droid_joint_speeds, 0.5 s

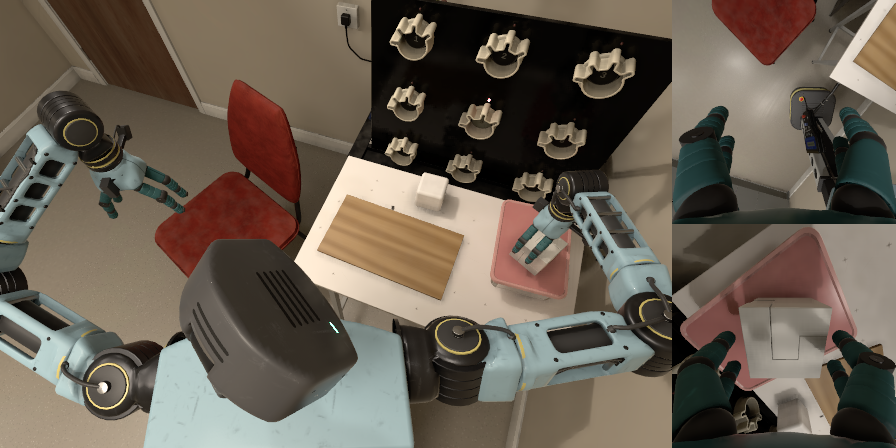R joints 63 92 -76 90 -89 76 51, 387 -550 145, 0 0 -100, -60 80 0, 101, tips 19 -59 131, 19 58 131, -19 58 131, -19 -59 131. L joints 111 66 -78 109 109 -116 138, 399 290 411, 0 0 -100, 0 -100 0, 112, tips 19 66 131, 19 -66 131, -19 -66 131, -19 66 131. Torso joints 710. Base. Camera -26 -112 1020, 49 5 -87, -4 -100 -8

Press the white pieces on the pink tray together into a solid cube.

[0.19, 0.13, 0.32, 0.31, 0.06, 0.50, 0.19, 0.10, 0.000, 0.000, 0.000, 0.000, 0.000, 0.000, 0.000, 0.000, 0.000, 0.000, 0.000, 0.000, 0.00, 0.00, 0.00, 0.00, 0.00, 0.00, 0.00, 0.00, 0.000, 0.000, 0.000, 0.000, 0.000, 0.000, 0.000, 0.000, 0.000, 0.000, 0.000, 0.000, 0.000, 0.000, 0.000, 0.000]
